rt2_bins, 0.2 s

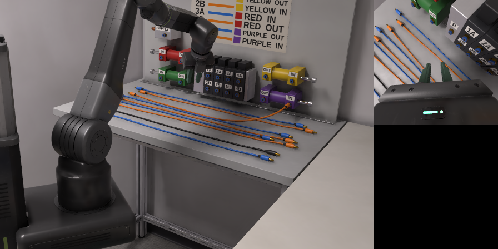R 559 387 116, 7 49 -87, 99 -14 0, 24. Base. Camera -150 -1106 565, 39 85 -36, 91 -41 4

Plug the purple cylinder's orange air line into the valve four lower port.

0 104 159 125 128 128 151 198 128 128 128
